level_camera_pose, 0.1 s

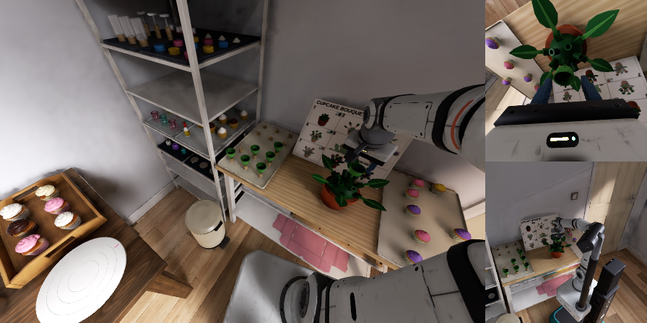R 387 402 360, 30 94 17, -63 7 77, 58. Base. Camera 641, 0 74 68, 100 0 0
R597601340530594517437507577058 B500500500

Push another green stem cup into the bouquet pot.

R587598345530594517437506577064
